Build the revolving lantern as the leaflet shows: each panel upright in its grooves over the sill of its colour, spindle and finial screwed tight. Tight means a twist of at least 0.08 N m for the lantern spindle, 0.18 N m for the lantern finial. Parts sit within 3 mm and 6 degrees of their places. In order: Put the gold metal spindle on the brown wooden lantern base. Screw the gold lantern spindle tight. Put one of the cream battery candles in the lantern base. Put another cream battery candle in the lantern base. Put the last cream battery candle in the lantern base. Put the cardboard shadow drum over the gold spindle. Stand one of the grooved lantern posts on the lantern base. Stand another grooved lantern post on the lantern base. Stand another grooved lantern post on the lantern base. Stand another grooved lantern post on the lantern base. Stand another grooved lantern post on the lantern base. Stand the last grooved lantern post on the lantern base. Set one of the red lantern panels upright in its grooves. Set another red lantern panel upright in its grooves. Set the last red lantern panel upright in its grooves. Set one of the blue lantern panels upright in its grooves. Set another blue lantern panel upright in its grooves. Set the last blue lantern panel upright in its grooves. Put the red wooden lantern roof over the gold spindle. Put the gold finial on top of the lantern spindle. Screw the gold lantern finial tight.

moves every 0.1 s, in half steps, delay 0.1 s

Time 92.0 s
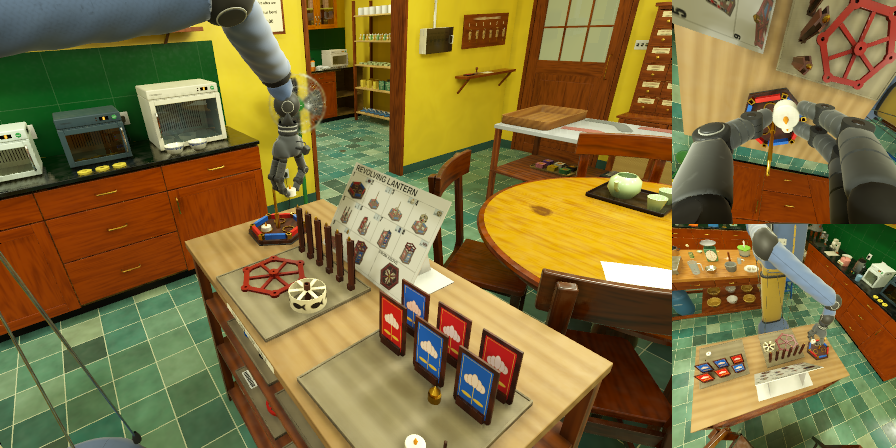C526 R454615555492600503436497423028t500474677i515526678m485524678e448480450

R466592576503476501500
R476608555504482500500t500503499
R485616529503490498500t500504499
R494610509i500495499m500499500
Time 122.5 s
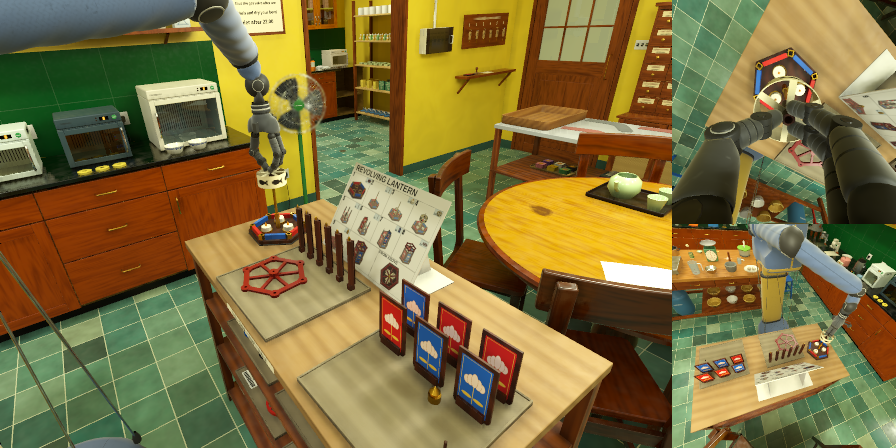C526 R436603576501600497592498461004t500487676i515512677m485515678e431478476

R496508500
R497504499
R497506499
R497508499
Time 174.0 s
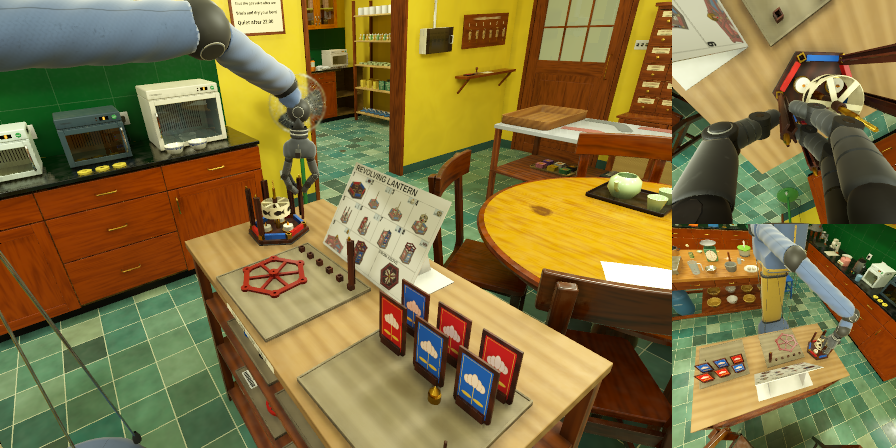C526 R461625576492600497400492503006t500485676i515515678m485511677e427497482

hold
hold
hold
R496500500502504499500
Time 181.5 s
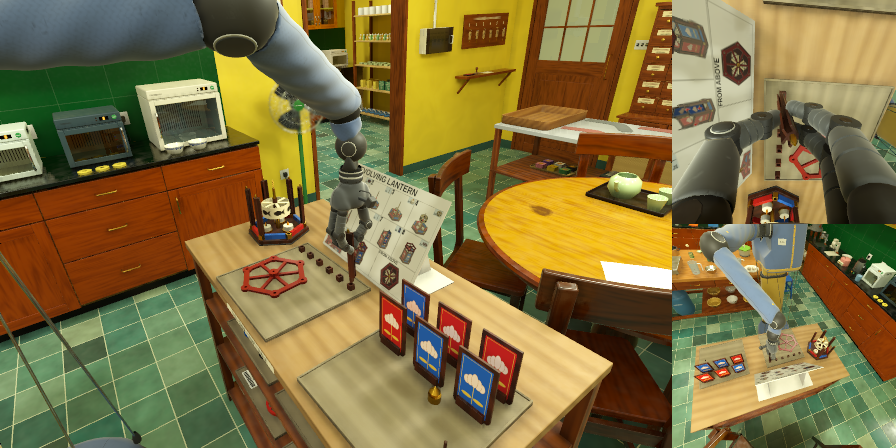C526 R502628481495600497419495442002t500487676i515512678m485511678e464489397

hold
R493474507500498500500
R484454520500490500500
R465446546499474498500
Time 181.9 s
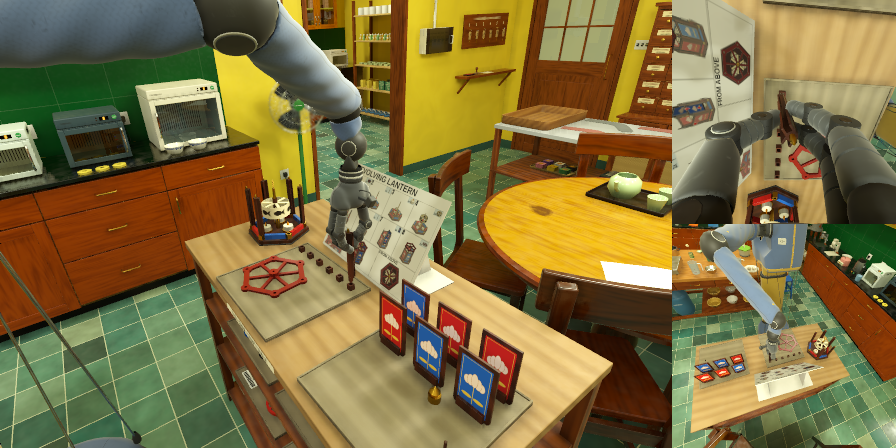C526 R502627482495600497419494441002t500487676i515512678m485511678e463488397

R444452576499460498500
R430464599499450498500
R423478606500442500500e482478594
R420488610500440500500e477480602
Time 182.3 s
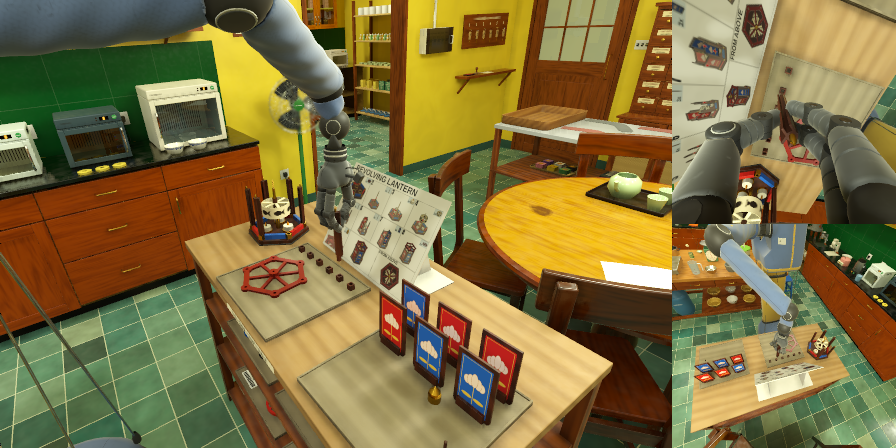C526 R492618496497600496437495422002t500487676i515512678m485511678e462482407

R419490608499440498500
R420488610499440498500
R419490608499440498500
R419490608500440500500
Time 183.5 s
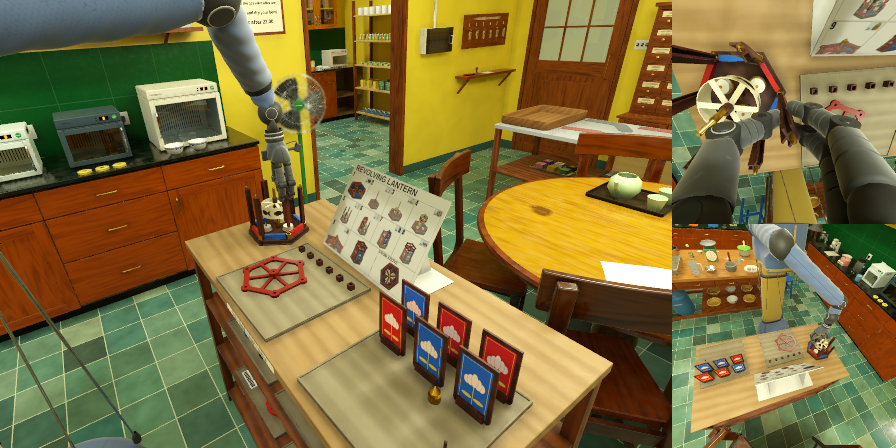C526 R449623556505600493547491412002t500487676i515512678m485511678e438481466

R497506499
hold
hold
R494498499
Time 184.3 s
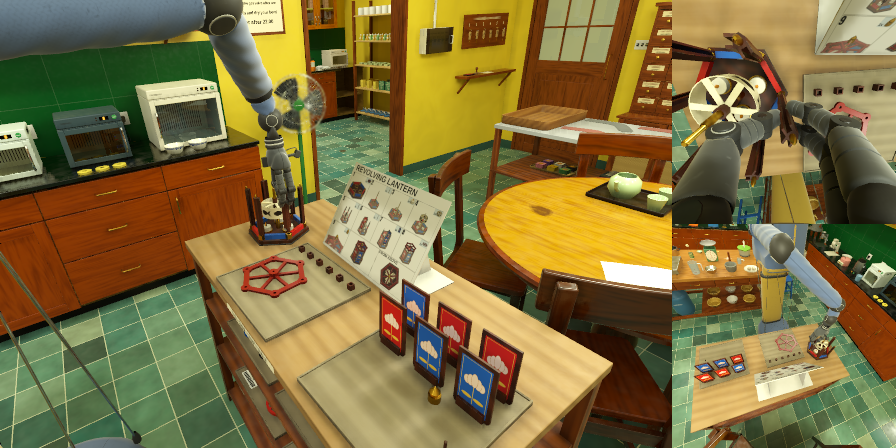C526 R448627556505600493547492412002t500487676i515512678m485511678e438484467

R497510499
R497512499
R496514500
R496514500
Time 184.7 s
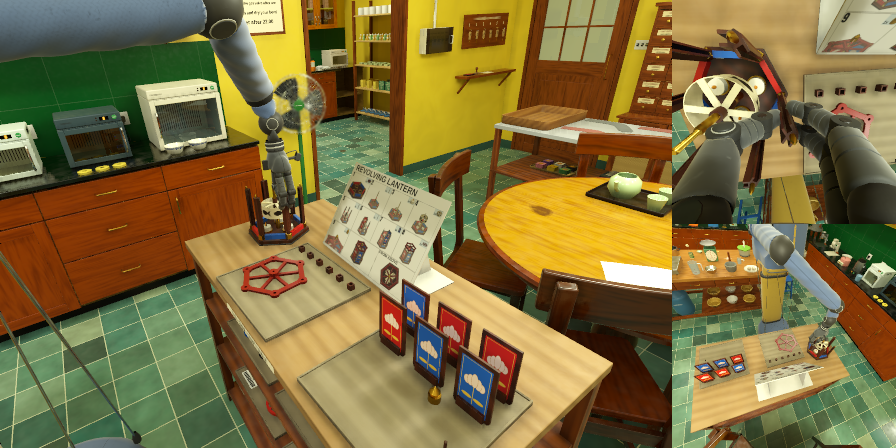C526 R448629555505600493547492412002t500487676i515512678m485511678e438486467

R497512499e501530502
Re503528498
hold
hold
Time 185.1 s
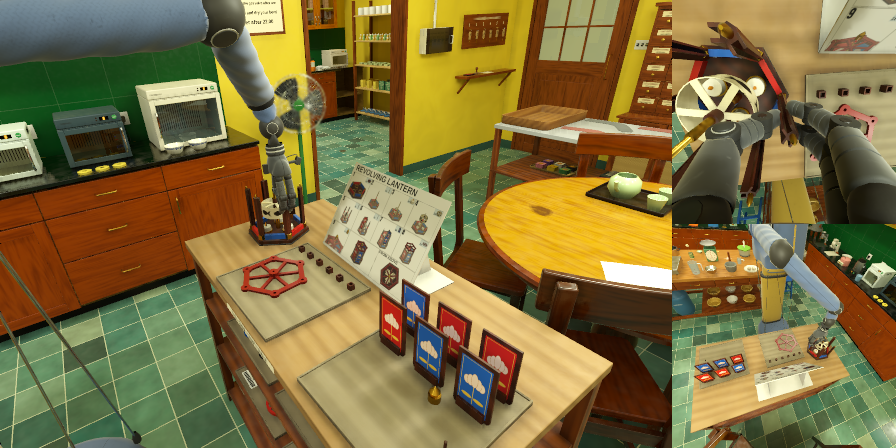C526 R448632555505600494547492412001t500487676i515512678m485511678e439490467

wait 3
Rt500510496i500492497m500492497
Rt500500499i500499500m500499500
Rt500499500i500501500m500501500
Rt500498500i500503500m500503500
Rt500497500i500504500m500504500
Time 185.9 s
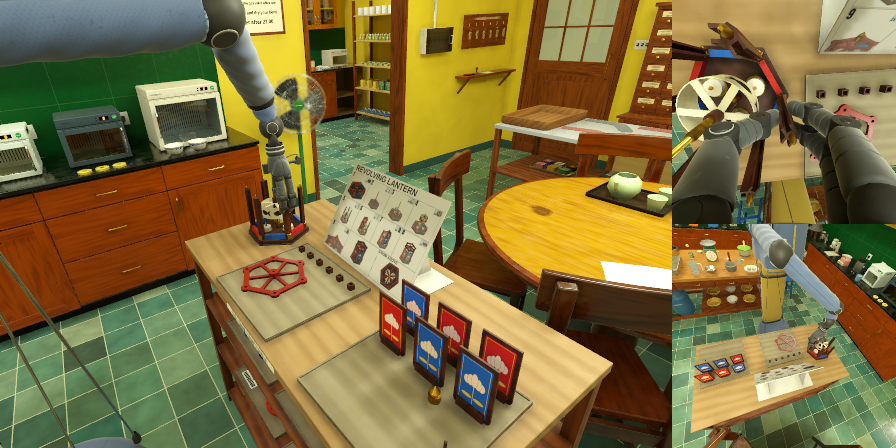C526 R448632555505600494547492412005t500485676i515513678m485513678e439490467

Rt500492500i500508500m500508500
Rt500492500i500507500
Rt500495500
hold
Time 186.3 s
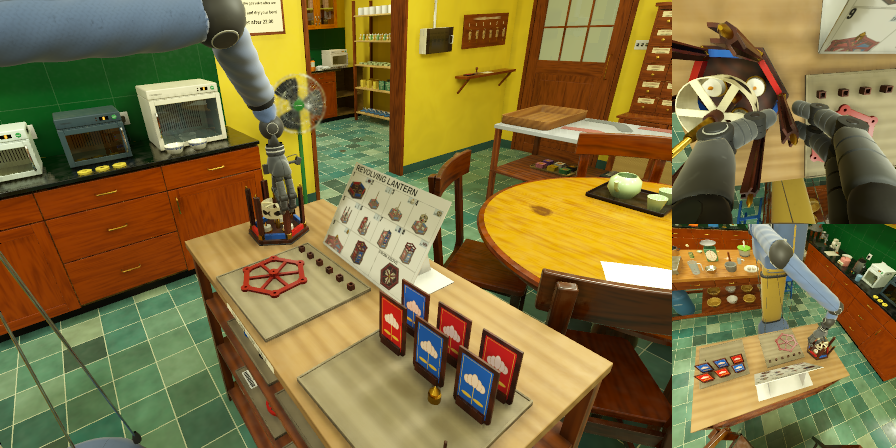C526 R448632555505600494547492412020t500478676i515520678m485520678e439490467

hold
R497486499
R497466499
R497434502
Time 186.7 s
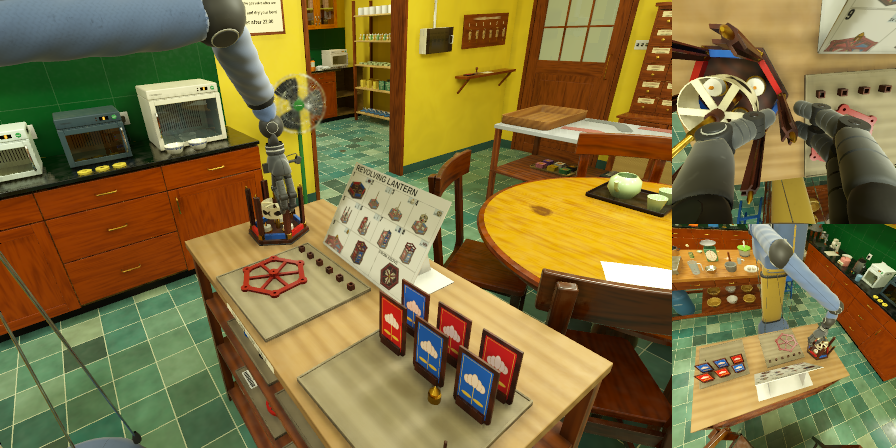C526 R448631555505600494547492412022t500477676i515522678m485521678e439489466

R496406500
R500388496
R507386481500504500500
R519398462500512500500
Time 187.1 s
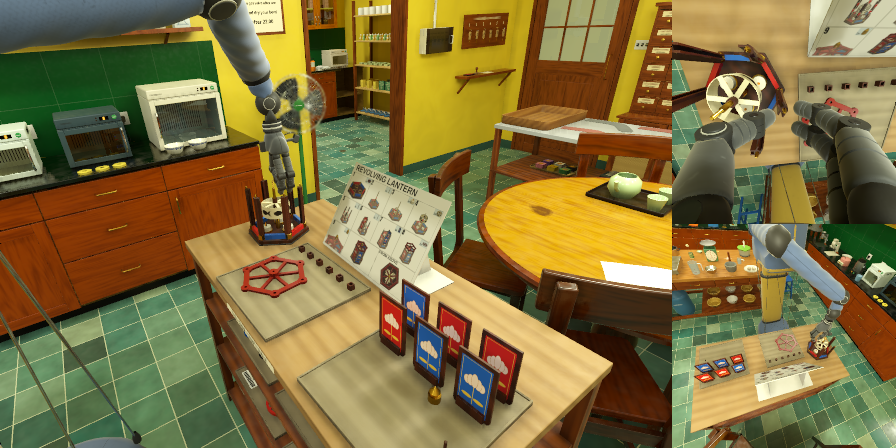C526 R449611555505600494547492412022t500477676i515522678m485521678e440477462

R536418434501522502500e529454434
R549444412501528502500t500499500m500501500e538468414
R557466395503532501500e544484401
R560486389502534499500
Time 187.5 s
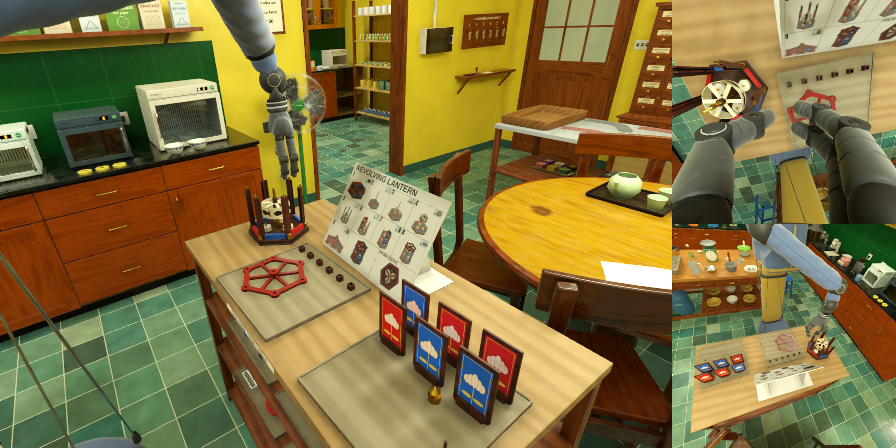C526 R457595540504600495532494405022t500477676i515522678m485522678e447465447

R561498388502536499500
R560506389500536500500i500501500
R559514391500534500500
R559518391503534501500
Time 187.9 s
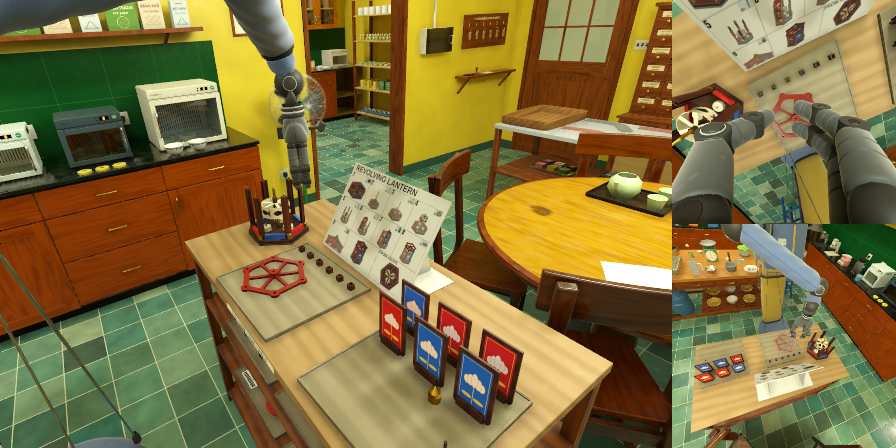C526 R471596516504600496506495400023t500476676i515522678m485522678e456466423

R558524390502534499500e523526402
R560526389502534499500t500499500i500501500m500501500e518524408
R557526393502534499500e513524409
R559526391502534499500e510528408
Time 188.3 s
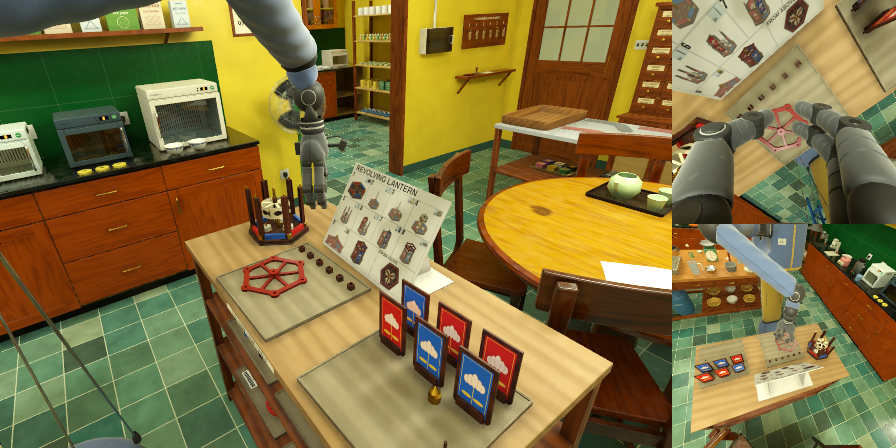C526 R485602492503600497481497402024t500476676i515523678m485522678e461470401

R559526391502534499500e507532415
R559526391502532499500m500501500e504530417
R557526393502532499500e501530419
R557526393502534499500e497528421
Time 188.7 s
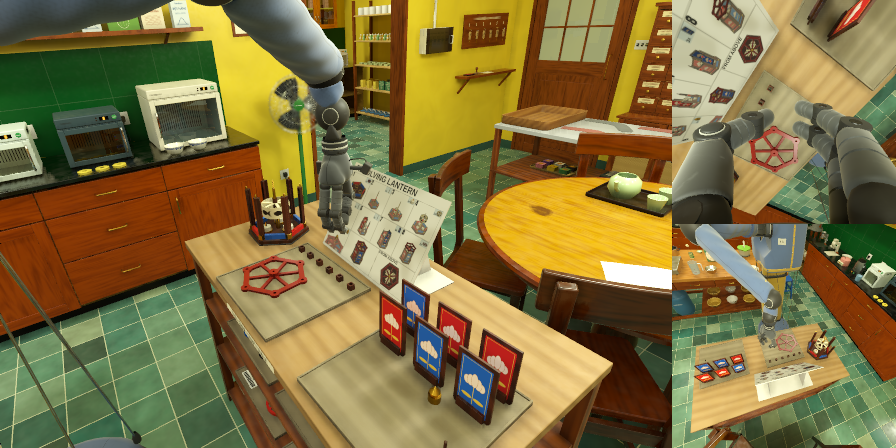C526 R498608469502600498457499410025t500475676i515523678m485523678e462475380

R558526390503534501500e495528425
R559526391501534502500t500499500i500501500
R559526391500534500500
R555526396502532499500
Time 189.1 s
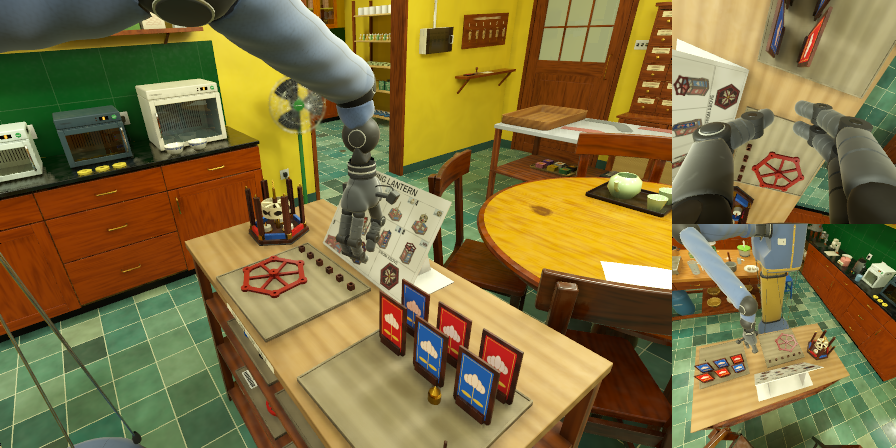C526 R511614446500600499436499423026t500475676i515524678m485524678e461480363

R551522401502530499500
R541516419499526498500
R528512444499518498500e498516485
R516506469499510498500e500508496
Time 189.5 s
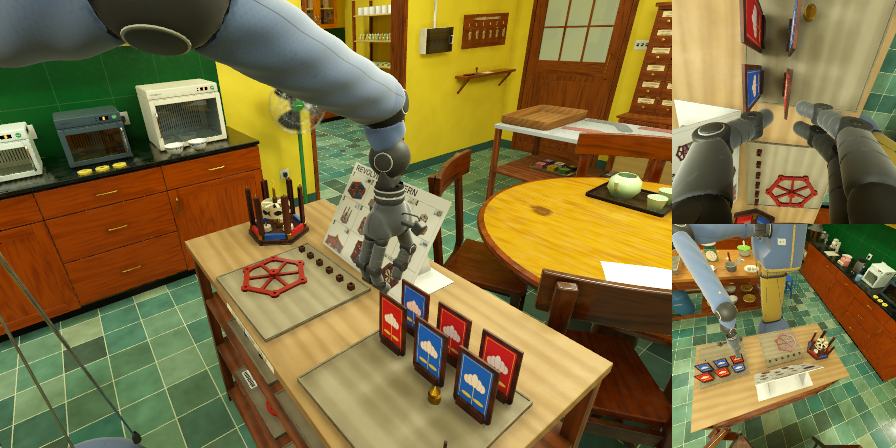C526 R522620427500600500421500438027t500475676i515524678m485524678e459486351

hold
hold
hold
R497496499500500500500
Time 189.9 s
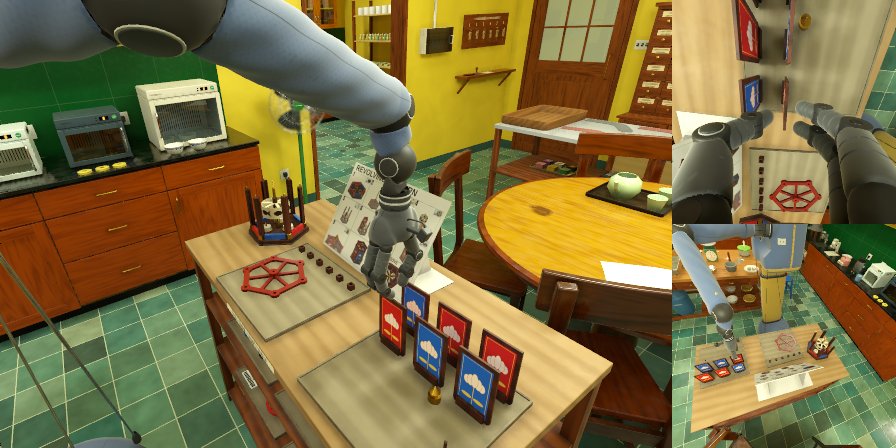C526 R524620424500600499419500441027t500475676i515524678m485524678e459486350

hold
hold
R496512500
R494528499t500503500i500497500m500498500
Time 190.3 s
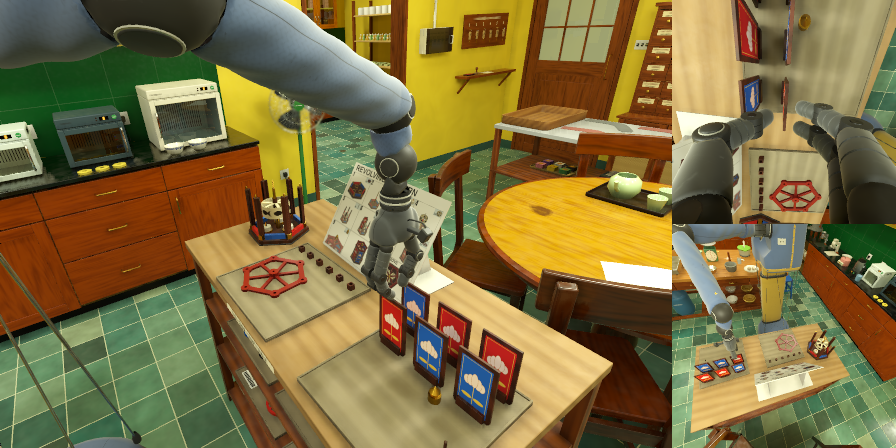C526 R524621424500600500419500441027t500475676i515524678m485524678e459486350

R494542499500498500500t500503499i500497499m500497499
R494548499t500503500i500496500m500496500
R494544499t500502499i500497499m500497499
R496530500502500499500t500506498i500495498m500495498
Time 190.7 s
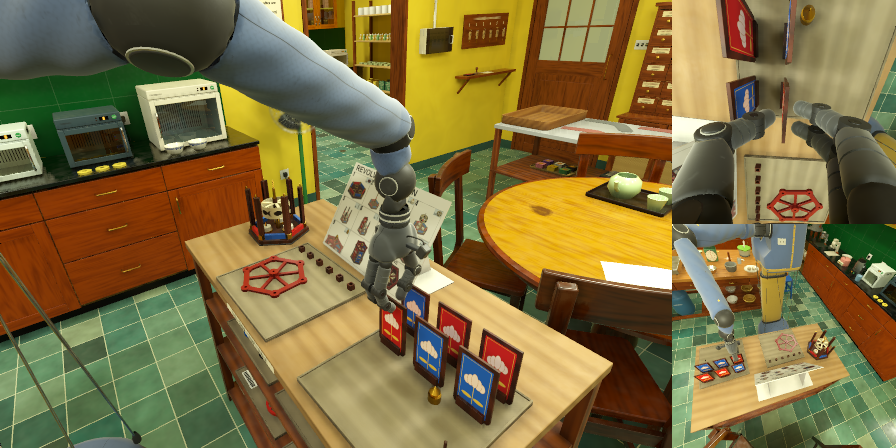C526 R524631424500600499420499440021t500477676i515521678m485521678e460490352

R496514500t500504500i500495500m500495500
Rt500502501i500497501m500497501
R497498499t500501501i500498501m500498501
Rt500503501i500496500m500496500
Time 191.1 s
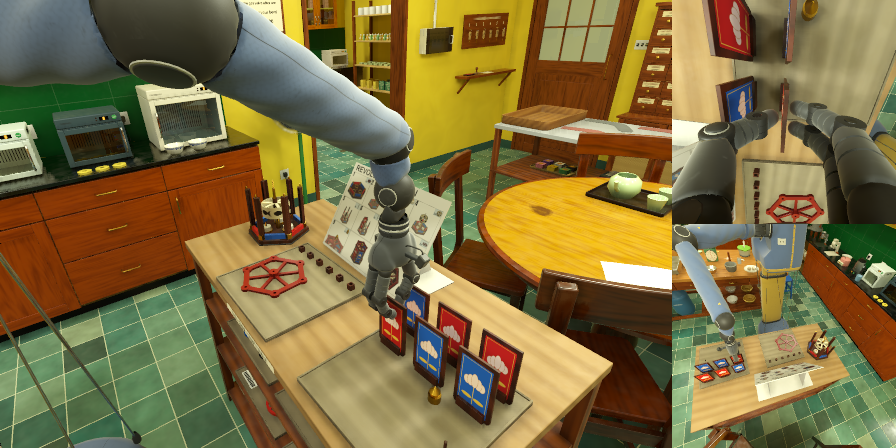C526 R523634424500600500420500440013t500481676i515517678m485517678e460493352

Rt500504501i500495500m500495500
Rt500504500m500495500
Rt500505500i500495500m500495500
R496494500t500505500i500495500m500495500
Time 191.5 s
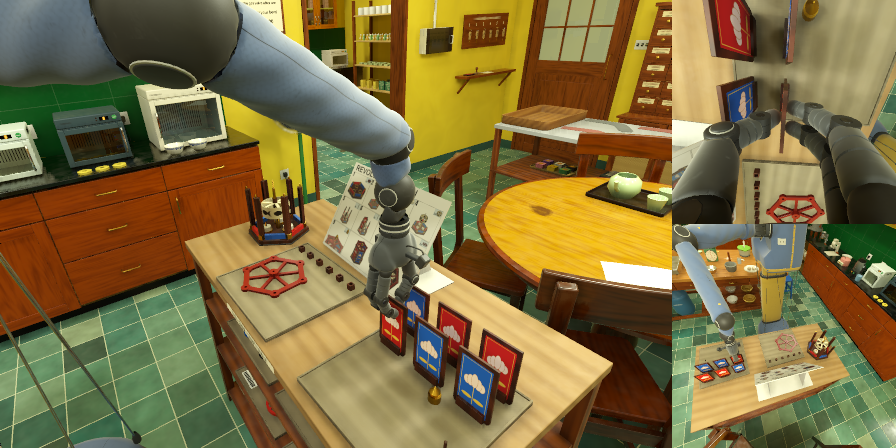C526 R524634424500600500420500440004t500485677i515512678m485512678e460493352

R496480500t500500499i500495500m500499500
R497466499t500507496i500495497m500494497
R498458501t500515492i500490494m500489494e500482500
R497460502t500522489i500486492m500485492
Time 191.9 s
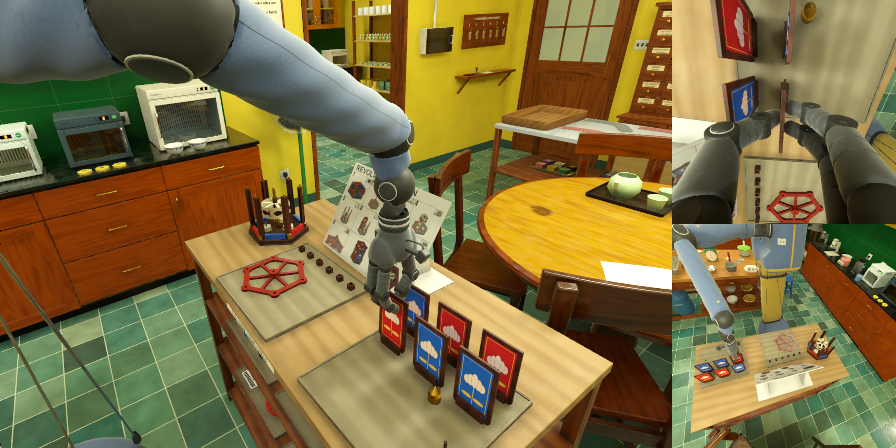C526 R524630424500600500420500440001t500486676i515509678m485510678e459492351

R497474502m500486493
Rt500519491
R497496499m500485494
hold
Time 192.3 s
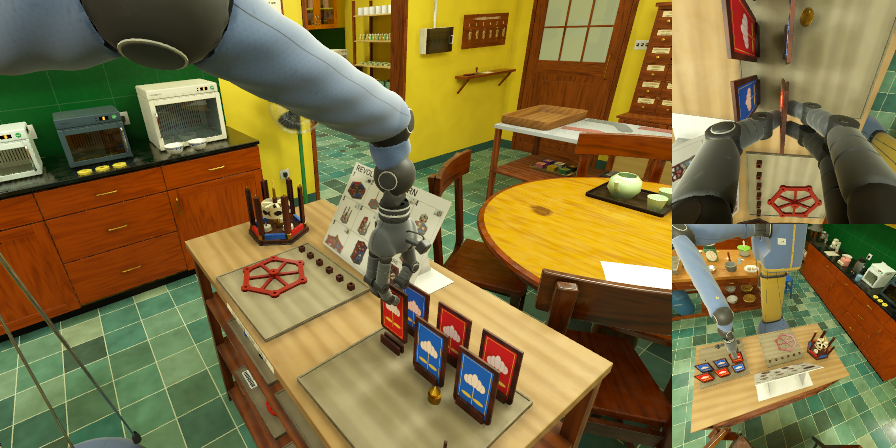C526 R524626424500600500420500440000t500488675i515510677m485509677e459489350

R496492500
R493472504500502500500
R491448513500504500500
R480426536503514501500
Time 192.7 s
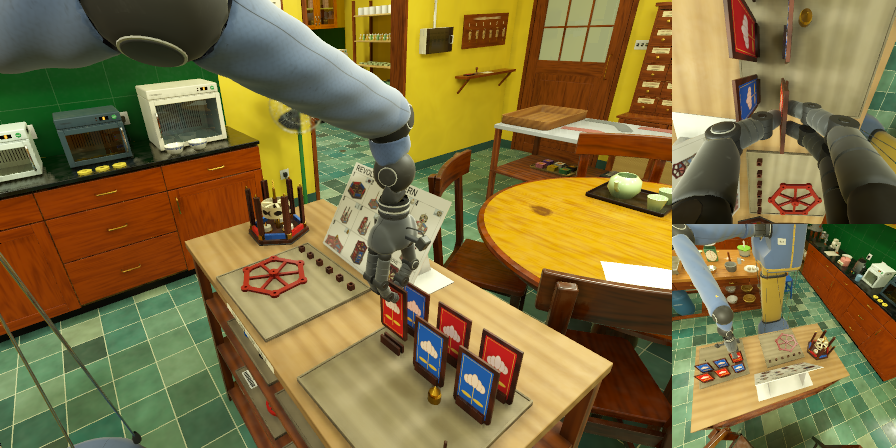C526 R523624424500600500420500440000t500488675i515510677m485509678e459488350

R465416560506524501500
R454420584508532502500e501478513
R444434599508538502500e505484527
R439448610509542504500e509496537
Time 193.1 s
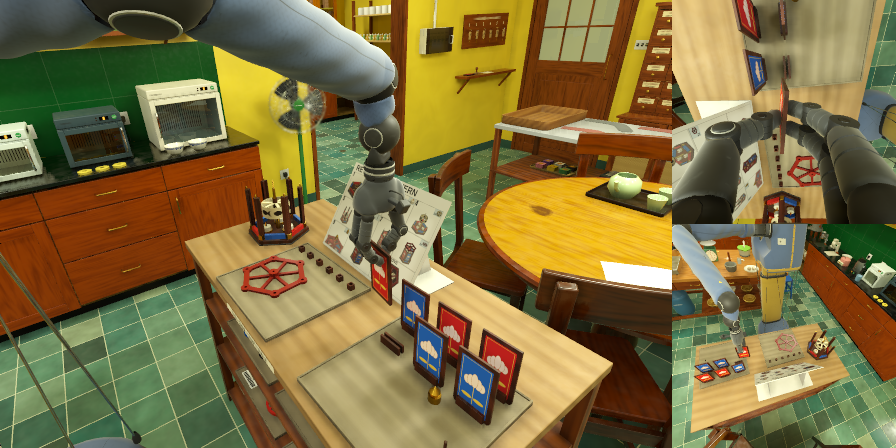C526 R516607438500600505410502457000t500488675i515510677m485509678e458482349

R439458612510544505500e510504539
R437466613510546505500e511506543
R435470614510546505500e511508547
R435472614511544507500e512512552
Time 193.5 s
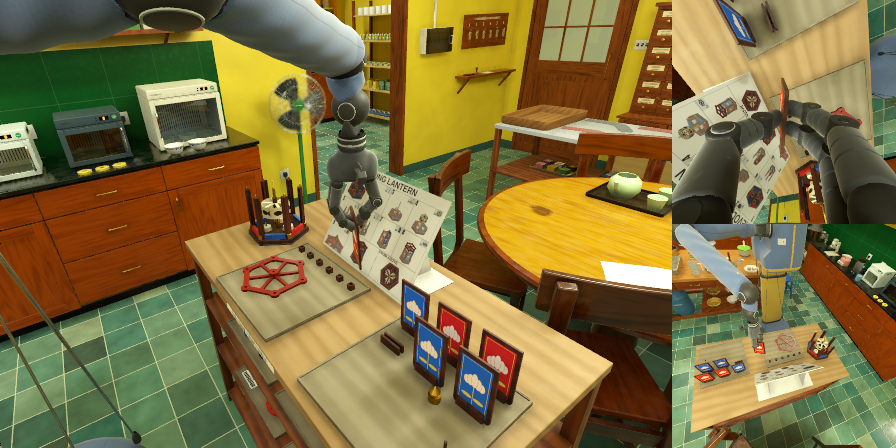C526 R505600459500599511401501485000t500488675i515510677m485509678e460481356

R435470614513544509500e511514550
R435472614511546510500e510512553
R435472614511546510500e509510558
R436472616511544510500
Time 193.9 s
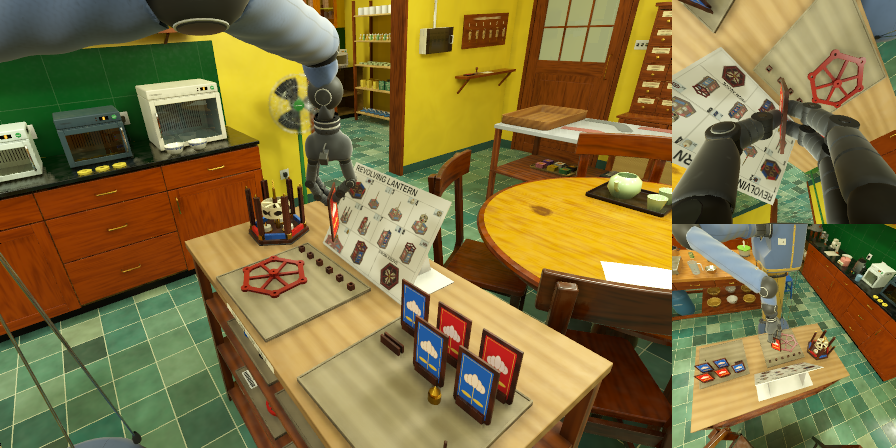C526 R490593487499598519403495523000t500488675i515510677m485509678e462482367

R436472616512544511500
R435472614512544511500
R435472614512544511500e503514569
R435472614510544512500e502512570
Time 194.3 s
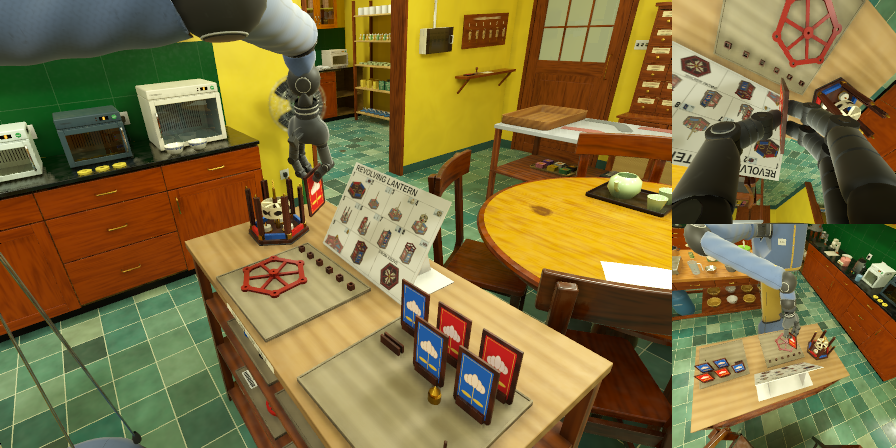C526 R478588509498597525414486549000t500488675i515510677m485509678e463485381

R435472614511544514500e499516574
R435472614511542514500e498522575
R437470613511542514500e494518577
R435474614511544517500e492524581
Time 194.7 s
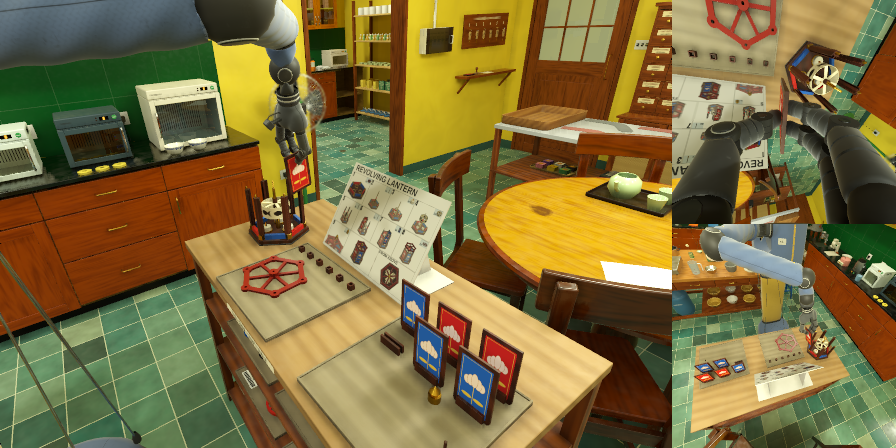C526 R463582536498594533439472574000t500488675i515510677m485509678e463487398

R435474614511542517500e489524583
R434478616512542519500e486524582
R432490614512542519500
R436502612512542519500
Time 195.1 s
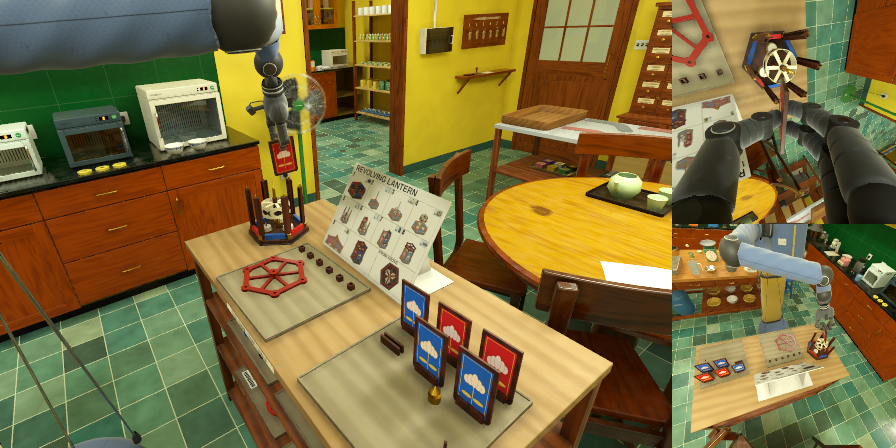C526 R452578558497592540465462586000t500488675i515510677m485509678e461490416

R440520604509538518500
R453546582509530514500i500486494m500484493e479554561
R467560556505520508500
R483560525505510504500
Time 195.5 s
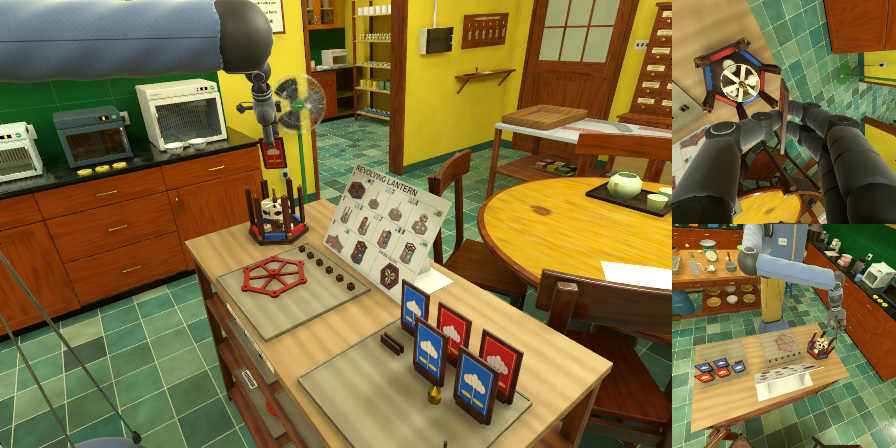C526 R439584582497589546497454589000t500488675i515510677m485509678e456499433

R492550505
R498528497
hold
hold
